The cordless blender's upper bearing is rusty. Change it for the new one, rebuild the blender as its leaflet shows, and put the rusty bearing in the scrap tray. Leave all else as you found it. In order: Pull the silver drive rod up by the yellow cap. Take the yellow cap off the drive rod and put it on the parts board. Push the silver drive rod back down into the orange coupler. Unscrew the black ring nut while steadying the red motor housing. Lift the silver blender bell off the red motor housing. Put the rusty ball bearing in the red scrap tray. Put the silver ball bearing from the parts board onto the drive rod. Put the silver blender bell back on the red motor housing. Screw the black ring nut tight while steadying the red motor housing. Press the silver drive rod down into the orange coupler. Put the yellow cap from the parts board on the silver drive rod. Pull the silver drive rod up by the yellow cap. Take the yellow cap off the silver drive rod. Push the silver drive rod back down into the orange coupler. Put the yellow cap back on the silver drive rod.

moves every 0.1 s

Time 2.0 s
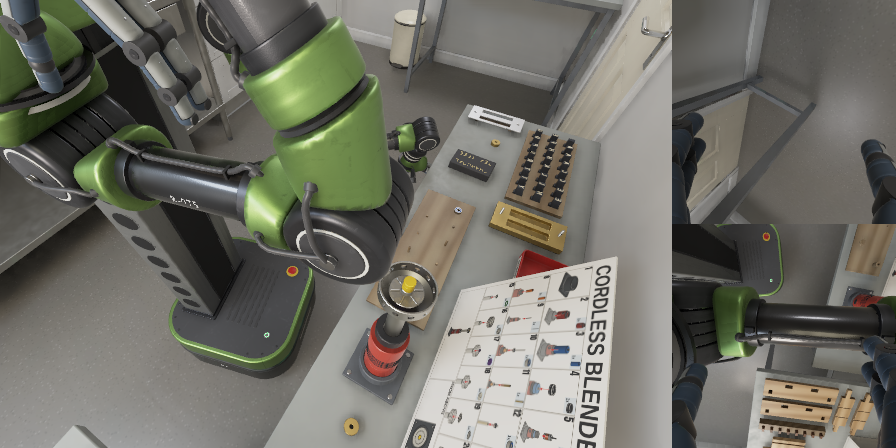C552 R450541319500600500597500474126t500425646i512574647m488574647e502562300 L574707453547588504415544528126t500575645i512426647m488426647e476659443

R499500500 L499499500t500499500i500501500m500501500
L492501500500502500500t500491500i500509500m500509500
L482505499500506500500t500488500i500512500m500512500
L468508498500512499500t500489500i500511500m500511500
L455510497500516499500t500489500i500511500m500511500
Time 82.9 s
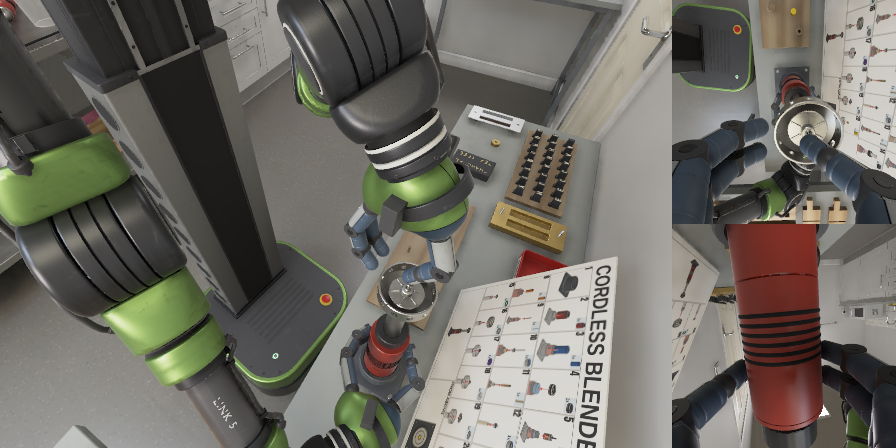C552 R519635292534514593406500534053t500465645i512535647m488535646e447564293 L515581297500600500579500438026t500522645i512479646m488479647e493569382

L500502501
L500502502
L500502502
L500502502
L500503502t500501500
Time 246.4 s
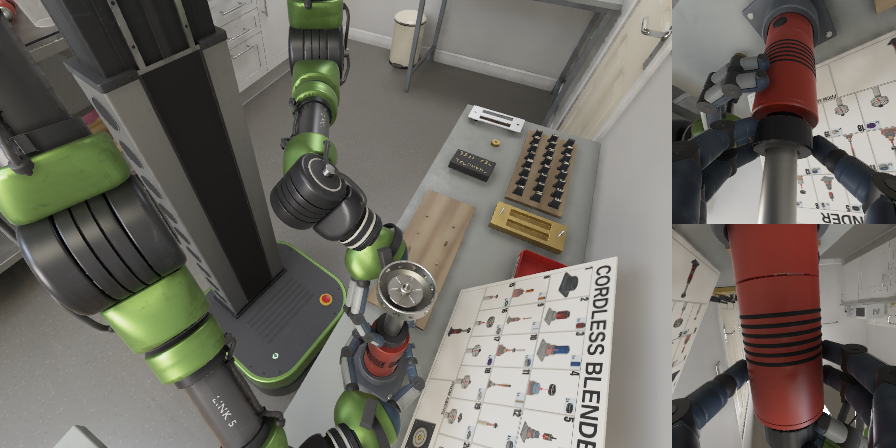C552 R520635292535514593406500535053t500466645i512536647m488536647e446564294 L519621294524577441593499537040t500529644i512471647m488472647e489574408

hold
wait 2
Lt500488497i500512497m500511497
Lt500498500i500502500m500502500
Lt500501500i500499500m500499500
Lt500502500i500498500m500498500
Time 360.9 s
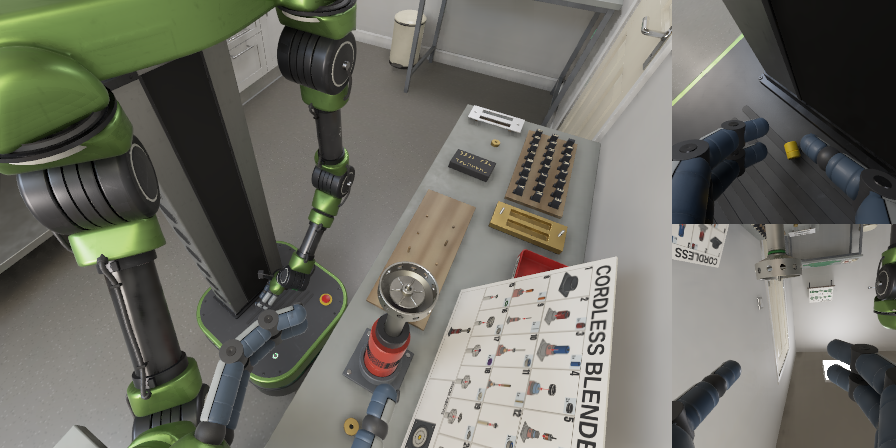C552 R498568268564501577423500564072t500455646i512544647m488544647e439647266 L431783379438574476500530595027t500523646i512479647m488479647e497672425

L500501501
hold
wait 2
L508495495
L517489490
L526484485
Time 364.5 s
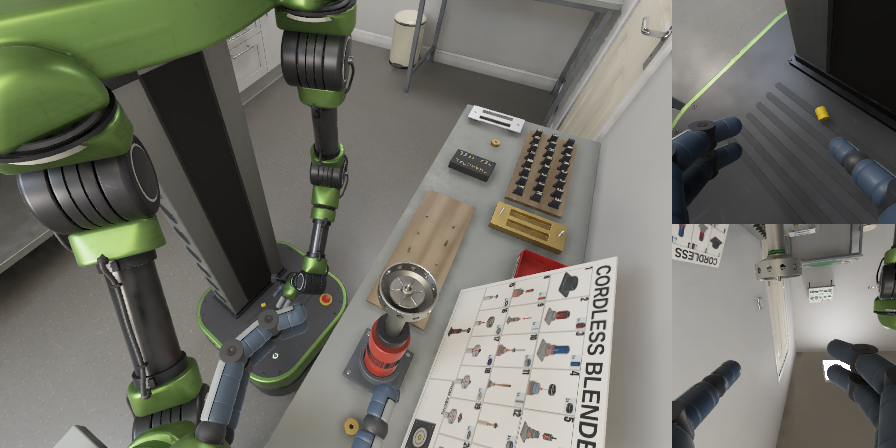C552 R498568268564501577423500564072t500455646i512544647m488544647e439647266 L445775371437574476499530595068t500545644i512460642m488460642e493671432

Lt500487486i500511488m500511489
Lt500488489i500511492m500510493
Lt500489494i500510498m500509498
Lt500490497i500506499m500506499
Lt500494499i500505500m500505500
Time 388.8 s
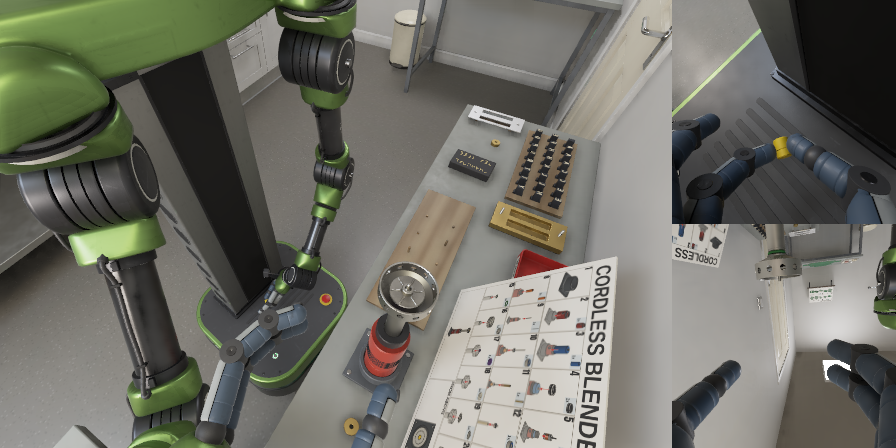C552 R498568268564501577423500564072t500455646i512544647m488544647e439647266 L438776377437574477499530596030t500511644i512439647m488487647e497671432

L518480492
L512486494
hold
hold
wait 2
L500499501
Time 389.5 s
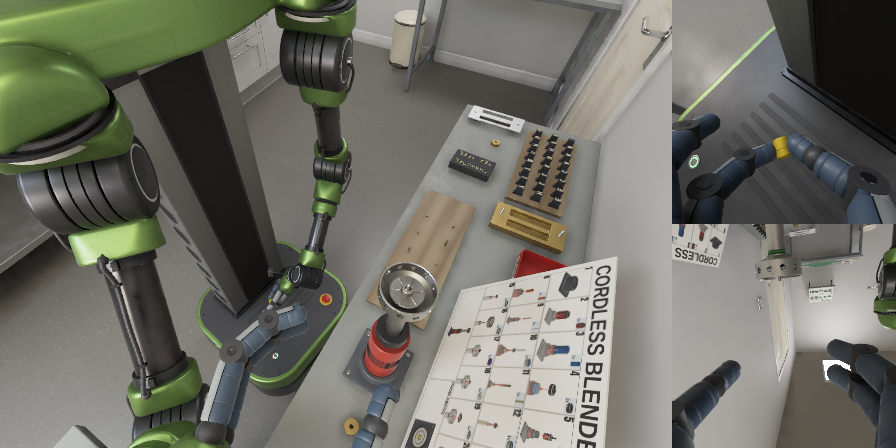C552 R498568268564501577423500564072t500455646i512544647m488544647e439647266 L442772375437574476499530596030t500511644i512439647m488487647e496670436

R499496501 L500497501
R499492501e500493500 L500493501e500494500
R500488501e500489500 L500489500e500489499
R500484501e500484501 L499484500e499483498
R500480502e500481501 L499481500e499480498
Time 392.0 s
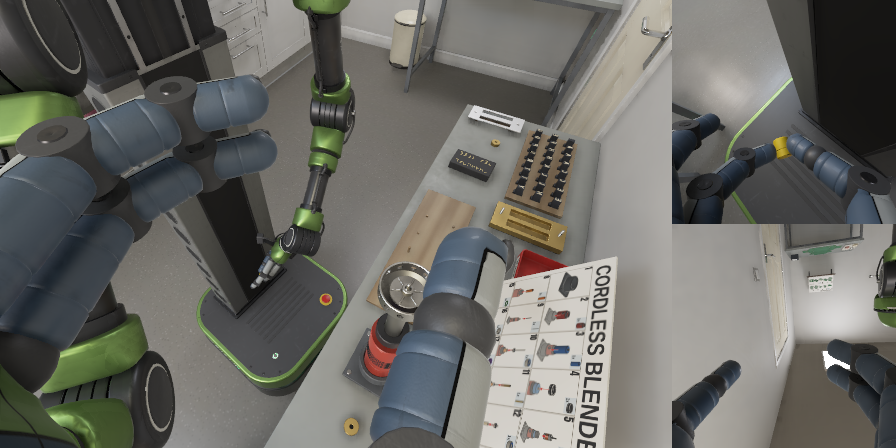C552 R498519267564501577423500564072t500455646i512544647m488544647e440599264 L442723375438574476499530596030t500511644i512439647m488487647e496623437

R500470502e501471500 L499471501e500472500
R500471502e500472500 L499471500e500472500
R499471502e500472500 L500472501e500472500
R499472502e500473501 L500473501e499472499
R499471502e500472500 L500472501e500472499
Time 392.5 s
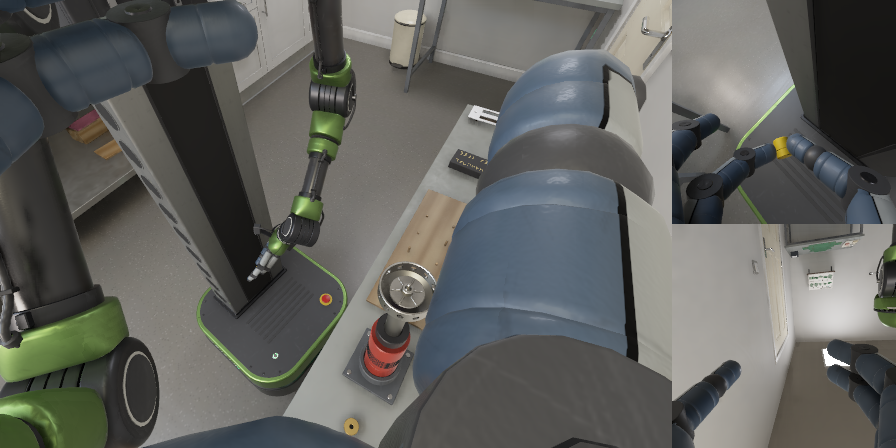C552 R498508268564501577423500564072t500455646i512544647m488544647e440588264 L442712375438574476499530596030t500511644i512439647m488487647e496612437

R500472501e500472501 L500472500e500472499
R500471501e500472500 L500471501e500472500
R500471501e500472500 L500471501e500472500
R500470502e500471500 L500471501e500472500
R499471502e500472500 L499472501e500472499
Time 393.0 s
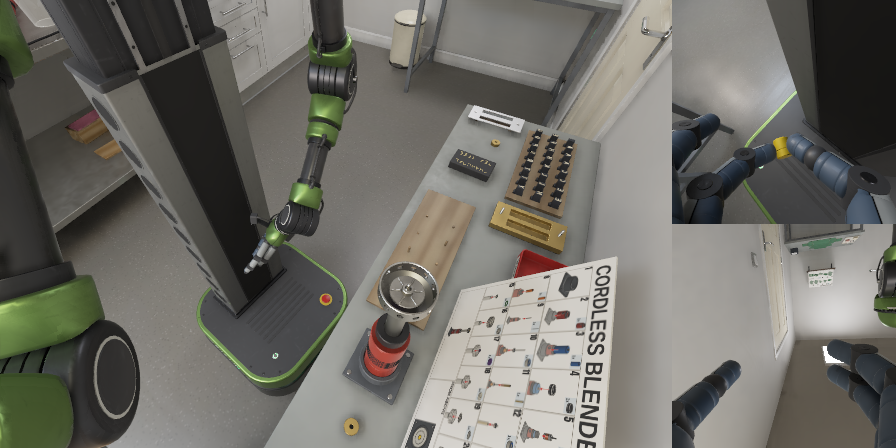C552 R498497267564501577423500564072t500455646i512544647m488544647e440576264 L442701375438574476499530596030t500511644i512439647m488487647e496600437

R499471502e500472500 L499472501e500472499
R499471502e500472500 L499472501e500472499
R500471502e500472500 L500471501e500472500
R500471502e500472500 L500472501e499472500
R500471502e500472500 L500472501e499472500
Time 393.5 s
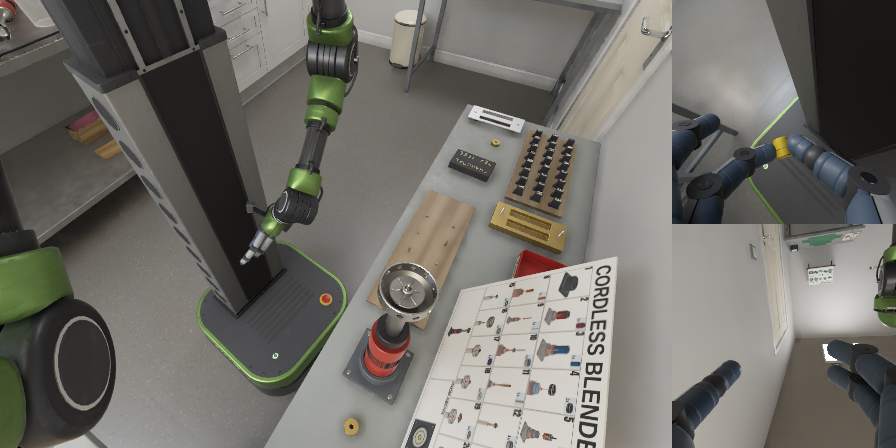C552 R498485268564501577423500564072t500455646i512544647m488544647e440565264 L442689375438574476499530596030t500511644i512439647m488487647e496589437

R500472502e500472501 L500472501e499472499
R499471502e500472501 L500472500e499472499
R499472502e500473501 L500472500e499472499
R499474502e499474502 L500475501e499473498
R500478501e499477504 L500478501e499473496
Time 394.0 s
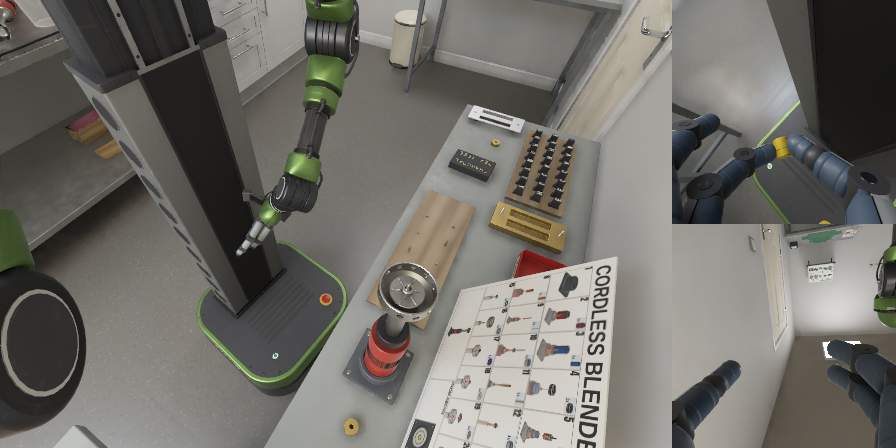C552 R498475268564501577423500564072t500455646i512544647m488544647e440554264 L442678375437574476499530596030t500511644i512439647m488487647e496578437

R500482501e499481504 L499482501e499478496
R500486502e500486503 L499487500e499484497
R499491502 L499491500e500491499
L500495501
hold
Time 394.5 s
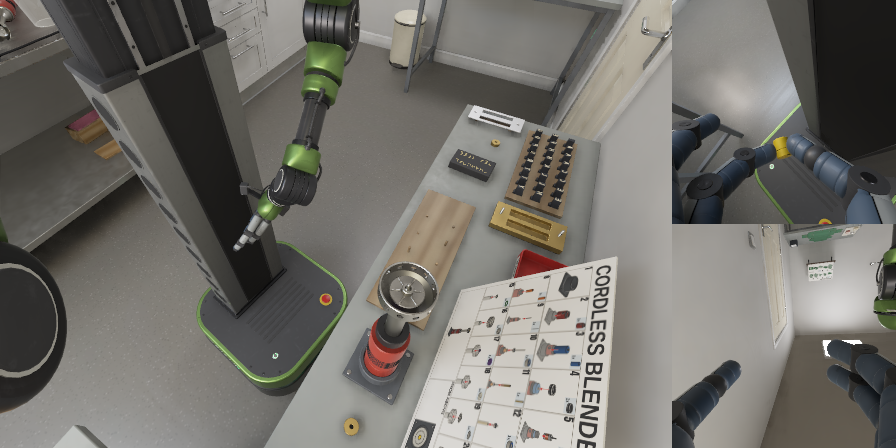C552 R498470268564501577423500564072t500455646i512544647m488544647e439549266 L442673375437574476499530595030t500511644i512439647m488487647e496572436

hold
hold
R500509503499500501500 L501498495497503499500
R500522503497500502500 L502495489494507497500
R501537504496500503500 L503492481489511495500
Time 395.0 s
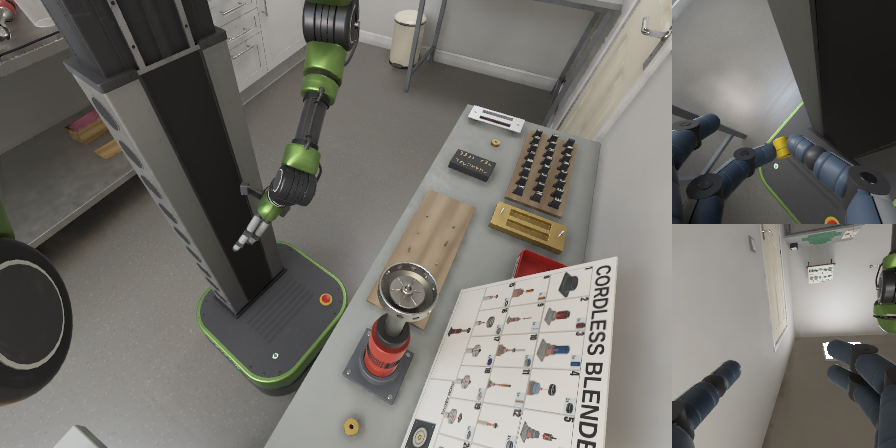C552 R499474268564503577423500564072t500455646i512544647m488544647e439550267 L442673373438575476504533594030t500511644i512439647m488487647e496572436

R501547504495500504500 L505489476486514494500
R502553505494500505500 L506487473485516493500
R502555505494500506500 L508486471484517492500
R502556504494500506500 L508485470484517492500
R502556504493500505500 L509484470484516491500
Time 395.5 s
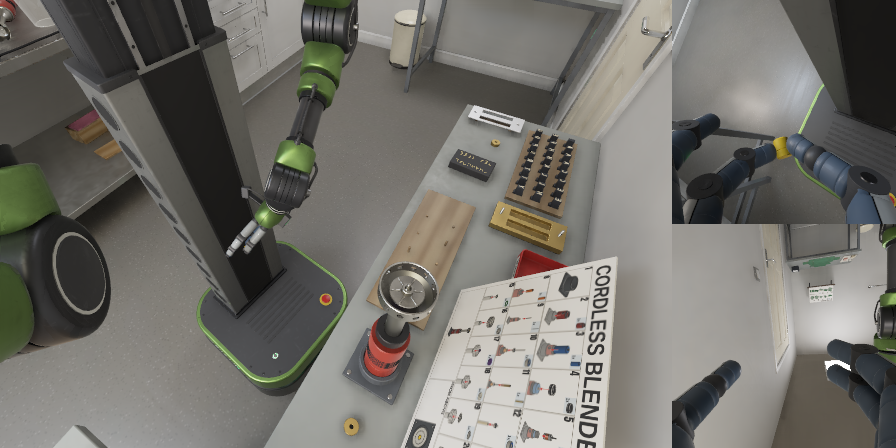C552 R499495269563513576423500564072t500455646i512544647m488544647e436560279 L445667362440576474528550582030t500511644i512439647m488487647e495572434

R501556504493500505500 L510482469484516490500
R501556505493500506500 L512481469485516489500
R501556505494500506500 L513480468485516489500
R502556505494500506500 L514479468485515488500
R502556505494500505500 L515478468485515487500
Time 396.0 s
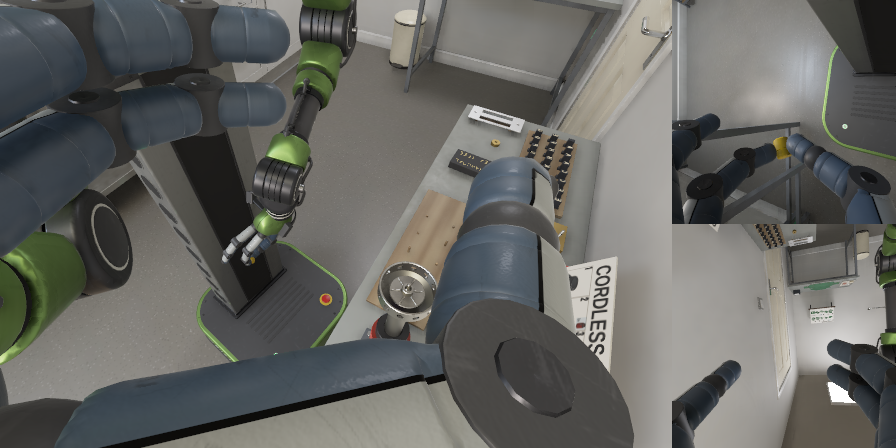C552 R500518270562524575423500564072t500455646i512544647m488544647e432567293 L451660349445579471552559562030t500511644i512439647m488487647e494573431

R502556505493500505500 L516476468485514487500
R503556505493500505500 L517474467486514486500
R503557505493500506500 L518473466486514485500
R502557505494500506500 L519471466486514484500
R501556505494500506500 L521469467486513484500
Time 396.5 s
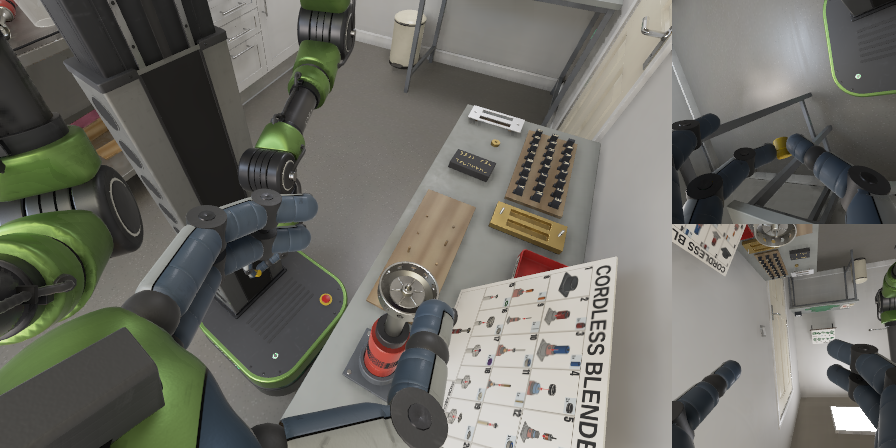C552 R501542271560534572423500564072t500455646i512544647m488544647e428572306 L458650335455583466574556538030t500511644i512439647m488487647e494573429

R502555505494500505500 L522466468487512483500
R503554506495500504500 L523464469487511482500
R504552508496500503500 L524461469487510481500
R505550508497500503500 L525459470487510481500
R506547509 L527456471488509480500
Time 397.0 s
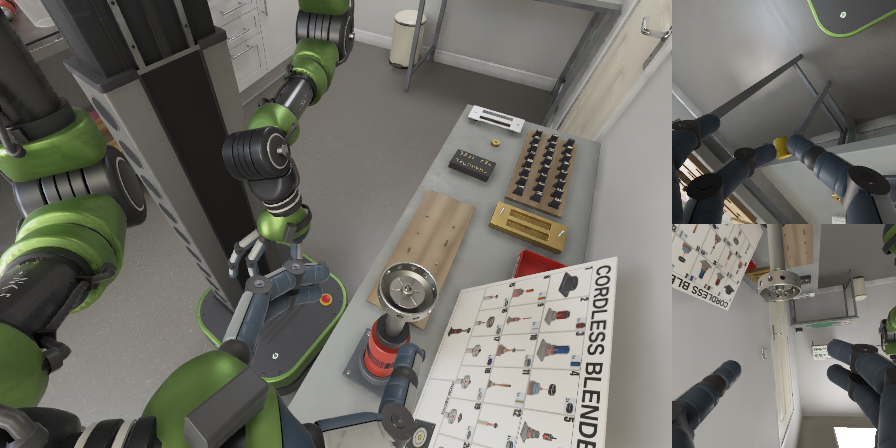C552 R503563273558541570423500564072t500455646i512544647m488544647e425574317 L469635322470585457590540517030t500511644i512439647m488487647e493574427

R507544510 L528454473489507479500
R506538509 L529451474489506479500
R505532508 L530448475489505478500
R503520506 L532445478489504478500
R501510504 L533443481490502477500
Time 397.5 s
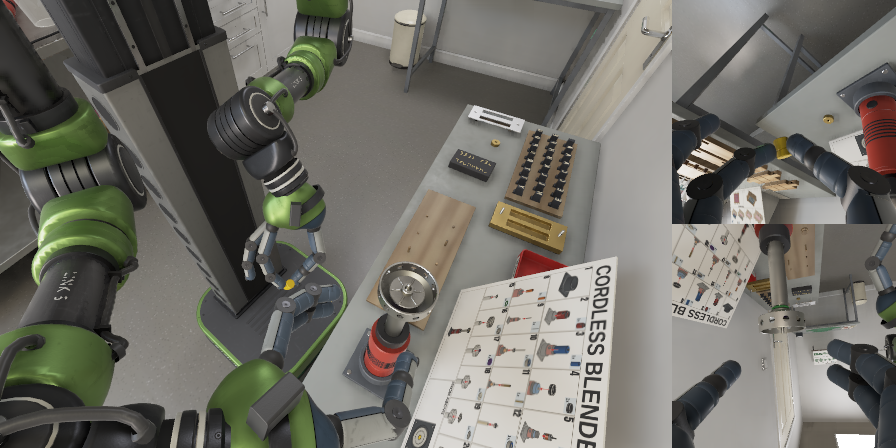C552 R505576276558542570423500564072t500455646i512544647m488544647e422575323 L482615312492584447599513505030t500511644i512439647m488487647e492574424

L534441485491501477500
R499500501499500500500 L534439488491499477500
L534438491491498478500
L533438494492497479500
L533438498493495479500
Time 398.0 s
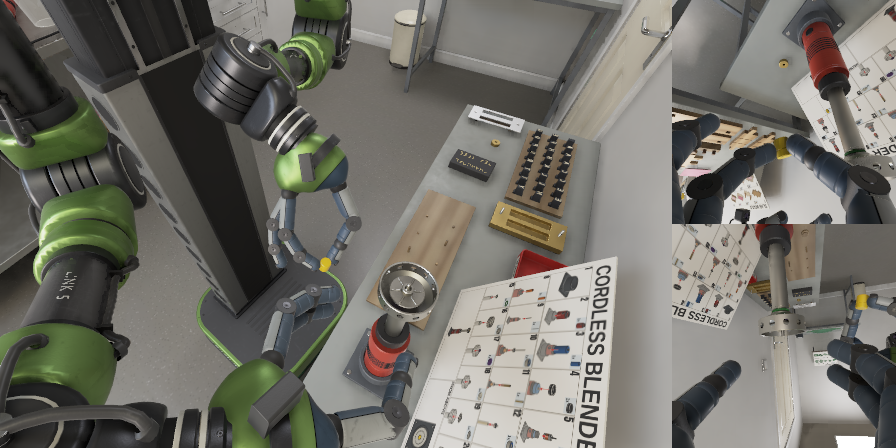C552 R505577276558542570423500564072t500455646i512544647m488544647e422575323 L496590307517577438598483506030t500511644i512439647m488487647e491574421

L532441501494494480500
L530456497495495484500
L528475491496496490500
L528489484497497493500
L530497480498498495500
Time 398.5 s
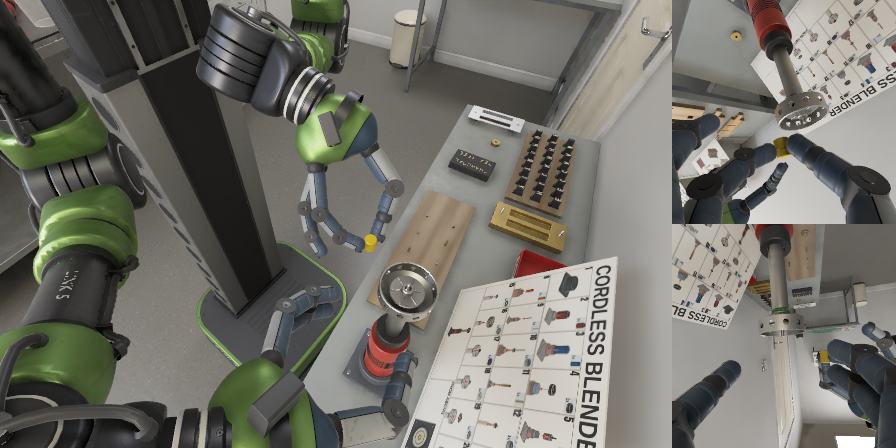C552 R505577276558543570423500564072t500455646i512544647m488544647e422575323 L509577304534569436593466513030t500511644i512439647m488487647e490575417

L530500479499498496500
L527502480499499497500
L521507484499499497500
L514509489
L507509495
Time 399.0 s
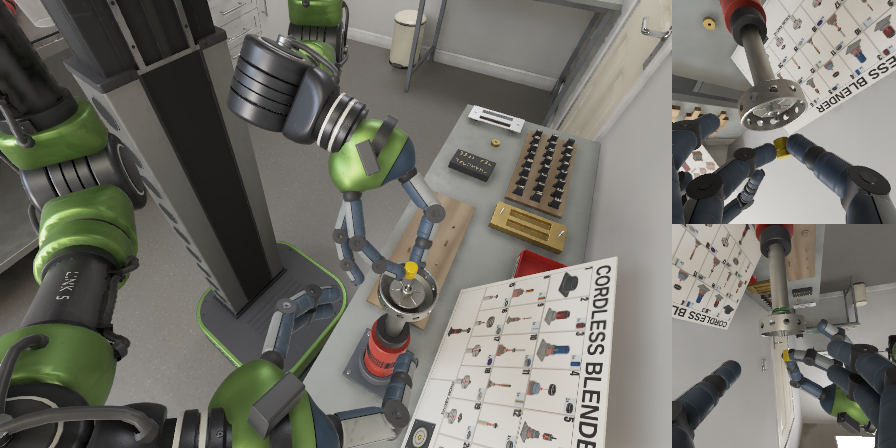C552 R505577276558543570423500564072t500455646i512544647m488544647e422575323 L518579297537567436592463515030t500511644i512439647m488487647e489575412

hold
R500500502
hold
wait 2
L501501501499500503500
L502503500499500505500
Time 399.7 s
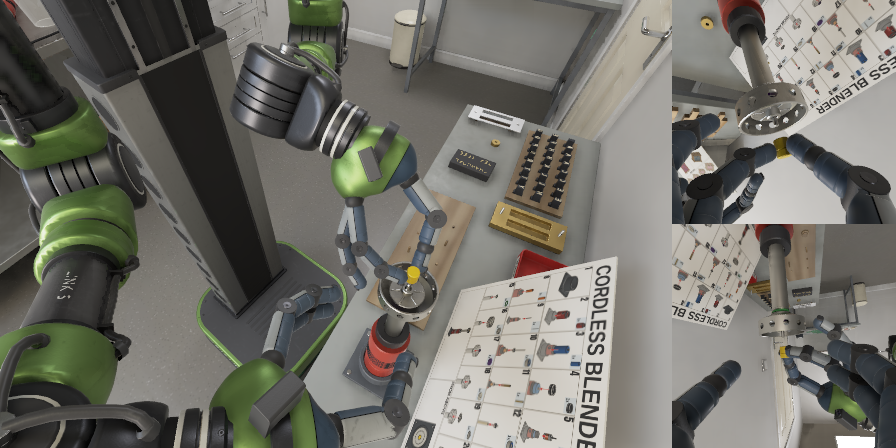C552 R505577276558543570423500564072t500455646i512544647m488544647e422575324 L519580297537567436592463515030t500511644i512439647m488487647e489575412

L502504501499500507500
L501505501499500506500
L500505501
L500504501500500502500
hold
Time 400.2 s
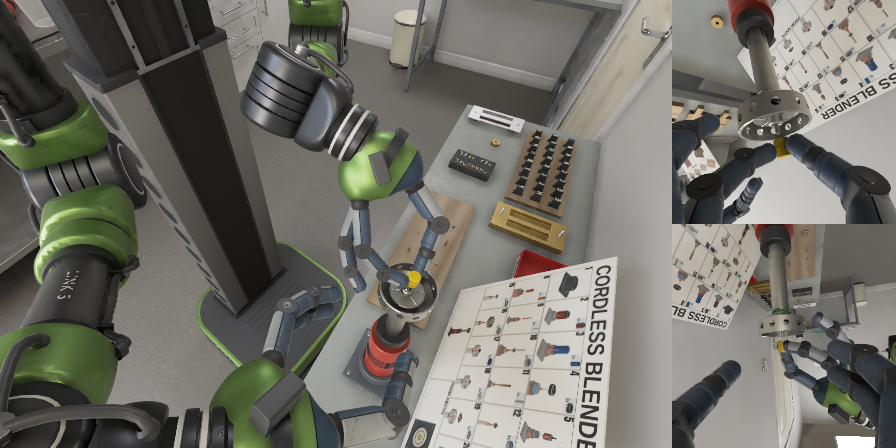C552 R505577276558543570423500564072t500455646i512544647m488544647e422575324 L519582296533569435594470515030t500511644i512439647m488487647e489575413

hold
hold
L500501502
L499502502
hold
L499501502
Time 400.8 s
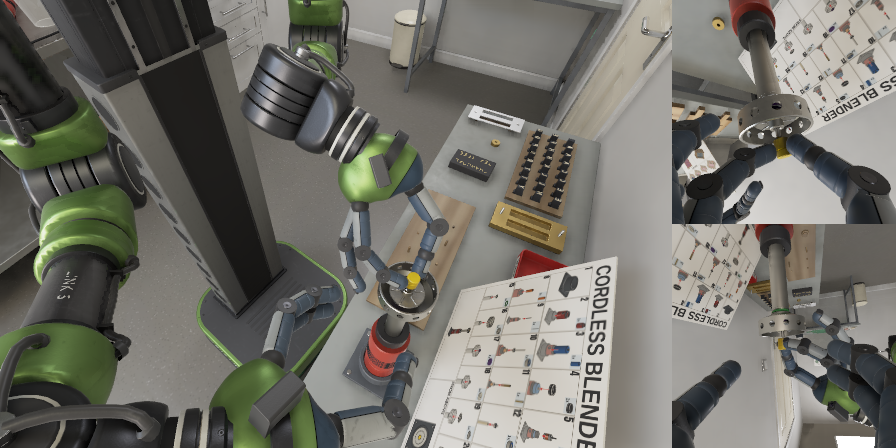C552 R505577276558543570423500564072t500455646i512544647m488544647e422575324 L519583297532569435594470515030t500511644i512439647m488487647e489575413

hold
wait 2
L500501501
hold
L499502501
L499502501
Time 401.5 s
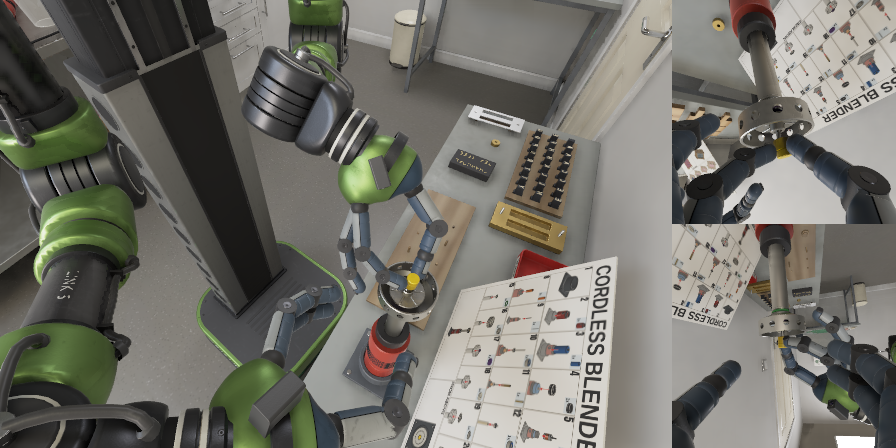C552 R505577276558543570423500564072t500455646i512544647m488544647e422575324 L519583297532569435594470515030t500511644i512439647m488487647e489575413

hold
hold
hold
L500501502
hold
L500502502
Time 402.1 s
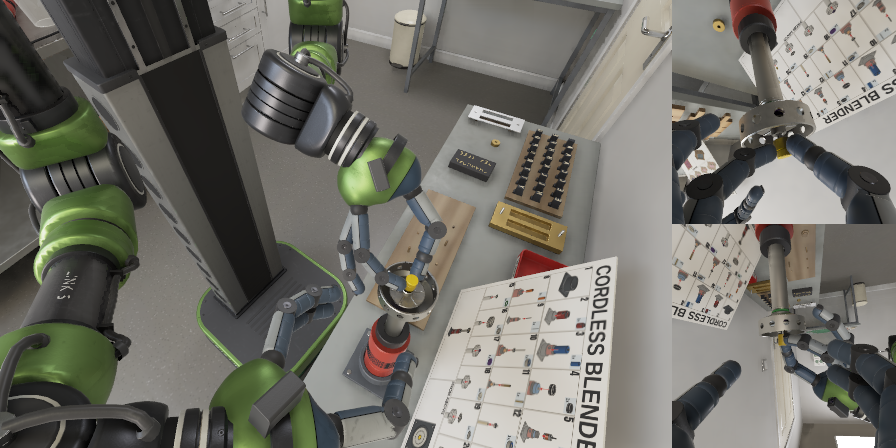C552 R505577276558543570423500564072t500455646i512544647m488544647e422575324 L519584297532569435594470515030t500511644i512439647m488487647e489575413

hold
L500502501
Lt500503502m500501501
Lt500504502m500502500
Lm500502500
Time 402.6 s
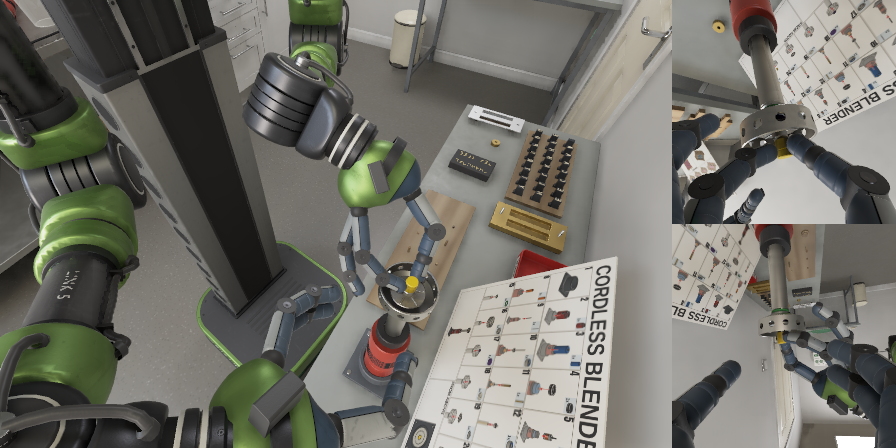C552 R505577276558543570423500564072t500455646i512544647m488544647e422575324 L519585297532569435594470515031t500512645i512439647m488488647e489575414

Lt500501501m500502500
hold
Lt500499499m500503499
Lt500499499
Lm500501499
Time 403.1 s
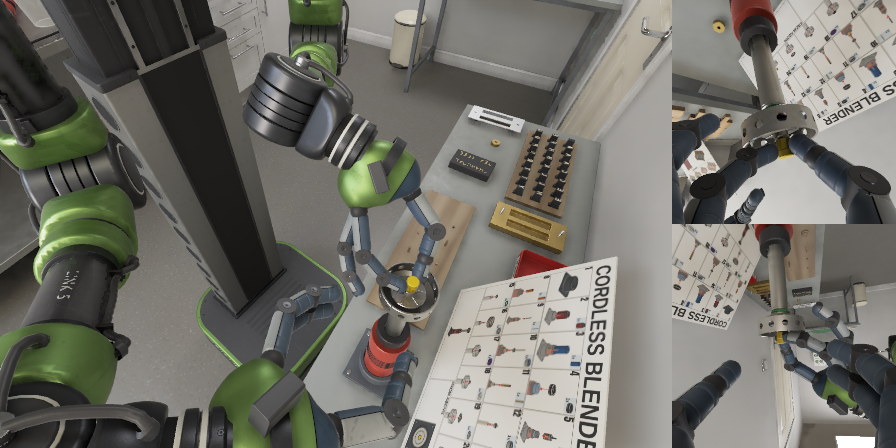C552 R505577276558543570423500564072t500455646i512544647m488544647e422575324 L519585297532569435594470515032t500513646i512439647m488489647e489575414

hold
Lt500498500m500500499
L499499501
L498499501
hold
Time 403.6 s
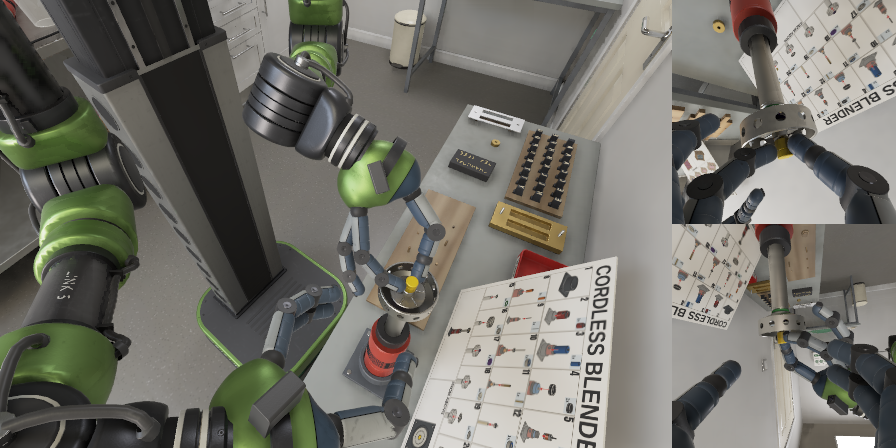C552 R505577276558543570423500564072t500455646i512544647m488544647e422575323 L519585297532569435594470515031t500512646i512439647m488488646e489575414

Lm500502500
Lt500500499
hold
Lt500501499m500503500
hold
